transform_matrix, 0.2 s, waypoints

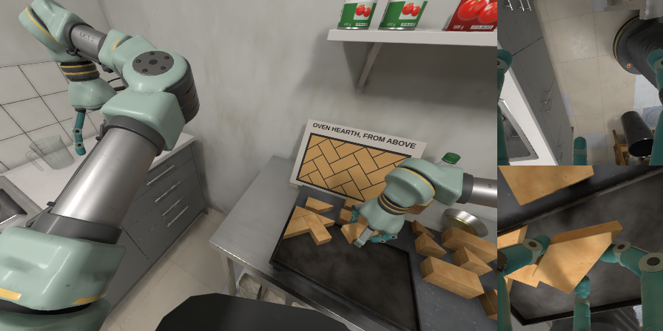R 441 -283 134, 7 2 -100, -94 -33 -7, 50, tips 0 -43 147, 22 17 145, -23 17 145. L 486 434 379, 0 0 -100, 0 -100 0, 142, tips 0 82 147, 71 -41 147, -71 -41 147. Base. Camera 113 11 625, 77 11 -63, 14 -99 0
right matrix: 0.330 -0.942 0.065 0.441 -0.944 -0.329 0.016 -0.283 0.006 -0.067 -0.998 0.134; gripper: 0.050; thumb: 0.000 -0.043 0.147; index: 0.022 0.017 0.145; middle: -0.023 0.017 0.145
left matrix: 1.000 0.000 -0.002 0.486 0.000 -1.000 0.001 0.434 -0.002 -0.001 -1.000 0.379; gripper: 0.142; thumb: 0.000 0.082 0.147; index: 0.071 -0.041 0.147; middle: -0.071 -0.041 0.147
base: 0.000 0.000 0.000

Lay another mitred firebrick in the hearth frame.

right matrix: 0.395 -0.917 0.061 0.465 -0.919 -0.394 0.030 -0.255 -0.004 -0.068 -0.998 0.131; gripper: 0.035; thumb: 0.000 -0.032 0.144; index: 0.017 0.007 0.142; middle: -0.020 0.010 0.143
left matrix: 1.000 -0.001 -0.001 0.485 -0.001 -1.000 0.000 0.433 -0.001 0.000 -1.000 0.379
